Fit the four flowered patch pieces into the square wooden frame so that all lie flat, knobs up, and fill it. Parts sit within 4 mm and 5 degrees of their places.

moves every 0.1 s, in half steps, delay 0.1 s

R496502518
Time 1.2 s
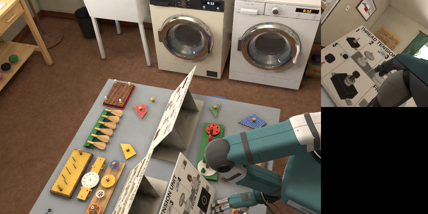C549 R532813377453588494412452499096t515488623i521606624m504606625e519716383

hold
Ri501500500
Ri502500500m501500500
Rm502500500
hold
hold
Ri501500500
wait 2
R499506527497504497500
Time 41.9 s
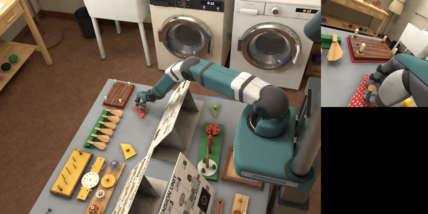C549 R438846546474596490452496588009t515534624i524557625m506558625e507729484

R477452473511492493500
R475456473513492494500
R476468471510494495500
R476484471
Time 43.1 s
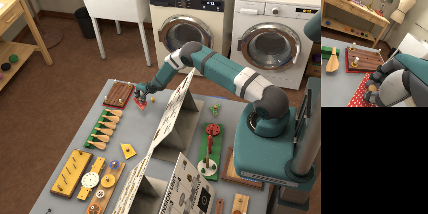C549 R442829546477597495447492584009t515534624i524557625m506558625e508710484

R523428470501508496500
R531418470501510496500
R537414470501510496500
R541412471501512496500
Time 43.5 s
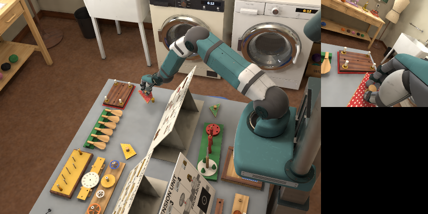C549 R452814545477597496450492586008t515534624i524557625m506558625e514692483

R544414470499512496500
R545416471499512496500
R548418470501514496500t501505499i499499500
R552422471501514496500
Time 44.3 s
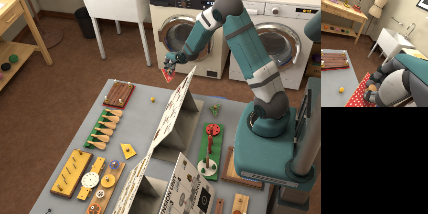C549 R486779543477597498465493593008t516535624i523557625m506559625e538657470

R575462472499520496500
R579478471499522496500
R582494470499524496500
R582512470499524496500
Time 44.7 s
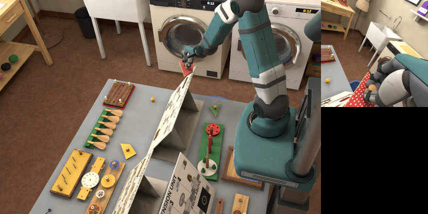C549 R508770541477597501478494597008t516535624i523557625m506559625e550647462

R582528470499524496500
R578544469499524497500
R571558469499524497500
R568570468499524497500
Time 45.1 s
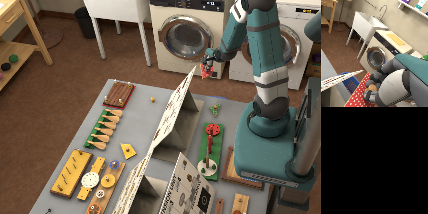C549 R531775537477597504495495600008t516535624i523557625m506559625e557646462

R563578468499522497500t499504499
R557584468499520496500
R553588467501520496500
R549592466501520498500
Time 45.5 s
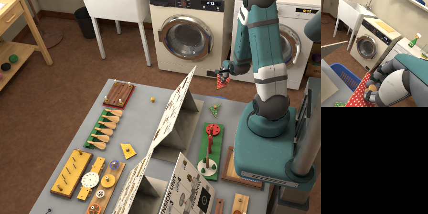C549 R549790532478597506510496599008t516535624i523557625m506559625e561654476

R547596467499518497500
R542598468499518497500
R541598465501516498500
R538596466501516498500
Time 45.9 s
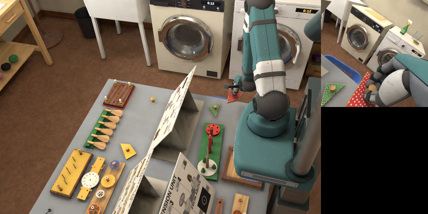C549 R562810525479598508523497597008t515535624i523557625m506559625e567672495

R534594467501516498500
R528586471501514498500
R525578475501512498500
R518568478499510497500
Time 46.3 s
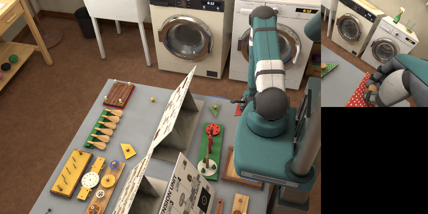C549 R572830519481598511534496594008t515535624i523557625m506559625e576696506

R513560481498508499500
R504548489
R497538495
R492530497
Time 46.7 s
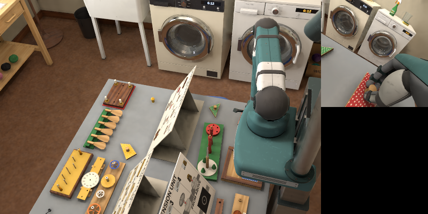C549 R576843516481598511539497592008t515535624i523557625m506559625e581710509

R492524497t500503499
R492514497t500501500i500499500m500499500
Rt500499500i500501500m500501500
Rt500497500i500504500m500504500
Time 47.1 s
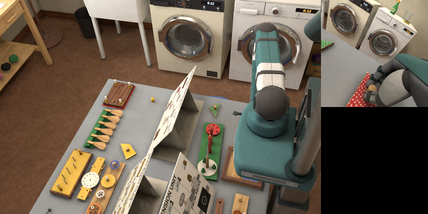C549 R577847516482598511539497592009t515534624i523557625m506559625e581715509

Rt500495500i500506500m500506500
Rt500492500i500509500m500508500
R491504497t500495500m500505500
hold
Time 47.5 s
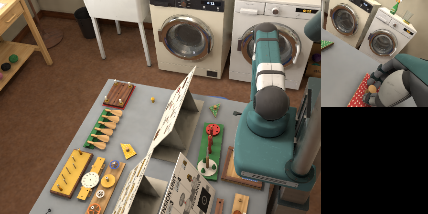C549 R577847516482598511539497592020t515529624i523563625m507565625e581715509

hold
hold
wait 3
R491476497
R487450500
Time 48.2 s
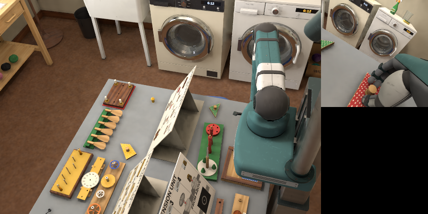C549 R577847516482598511539497592026t515527624i523567625m507567625e581715509

R475442506501494498500
R458442513501488498500
R441438520500484500500
R431432524500484500500
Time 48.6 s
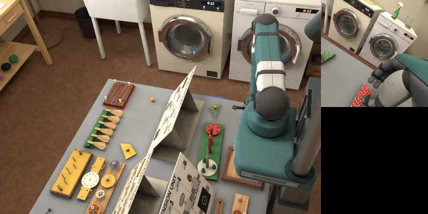C549 R574835518482598510534497594026t515527624i523567625m507567625e577701508

R425424524500482500500
R418420519501480498500t500499500
R413418515501480498500
R409420514500480500500
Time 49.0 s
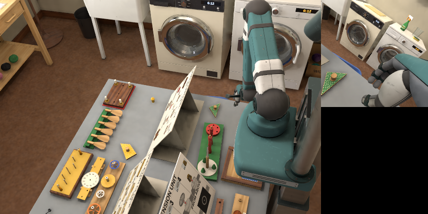C549 R561818523481598508521497598026t515527624i523567625m507567625e566681500

R404420510500480500500
R401422505501480498500m500501500
R395422499501480498500
R391426493501480498500
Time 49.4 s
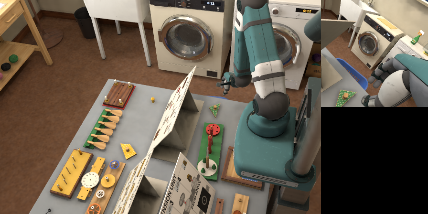C549 R547800527480598505505496600027t515526624i523567625m507567625e558661485

R385430485501478498500
R379436479501478498500
R373444471501476498500
R367452462501474498500
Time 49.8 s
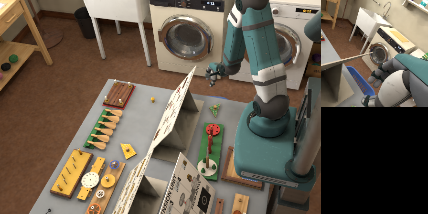C549 R529784527480598501488496599027t515526624i523567625m507568625e553649468

R361466454501474498500
R360480445503474499500t500499500i500501500
R358494438503474499500
R358510432503474499500
